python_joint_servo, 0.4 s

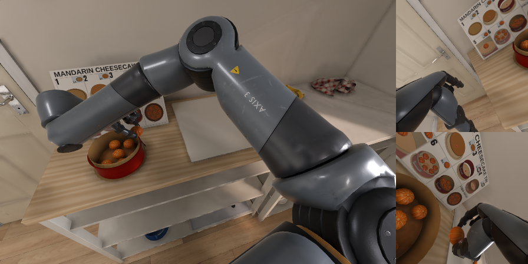R joints 113 24 -107 87 84 -102 99, 590 -40 150, -19 -50 -84, 85 -51 11, 21, tips 16 19 124, 25 68 125, 6 45 63, -14 43 57. L joints 14 91 -10 119 71 -62 38, 562 382 153, 0 0 -100, -100 0 0, 66, tips 17 11 123, 28 -100 125, 6 -44 75, -13 -40 67. Torso joints 637. Base. Head -28 43. Camera 123 -38 517, 65 -34 -68, -47 -88 0
right.servo_j([1.967, 0.421, -1.860, 1.522, 1.469, -1.786, 1.734])
right.gripper.move(0.021)
right.move_thumb(0.016, 0.019, 0.124)
right.move_index(0.025, 0.068, 0.125)
right.move_middle(0.006, 0.045, 0.063)
right.move_ring(-0.014, 0.043, 0.057)
left.servo_j([0.253, 1.582, -0.179, 2.074, 1.234, -1.084, 0.664])
left.gripper.move(0.066)
left.move_thumb(0.017, 0.011, 0.123)
left.move_index(0.028, -0.100, 0.125)
left.move_middle(0.006, -0.044, 0.075)
left.move_ring(-0.013, -0.040, 0.067)
torso.move(0.637)
base.move(0.000, 0.000, 0.000)
head.move(-0.489, 0.749)

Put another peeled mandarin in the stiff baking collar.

right.servo_j([1.923, 0.281, -1.868, 1.391, 1.449, -1.752, 1.731])
right.gripper.move(0.005)
right.move_thumb(0.019, 0.035, 0.120)
right.move_index(0.025, 0.053, 0.121)
left.servo_j([0.250, 1.584, -0.175, 2.075, 1.237, -1.083, 0.665])
left.gripper.move(0.067)
left.move_thumb(0.018, 0.010, 0.123)
left.move_index(0.029, -0.103, 0.124)
left.move_middle(0.006, -0.043, 0.075)
head.move(-0.488, 0.750)
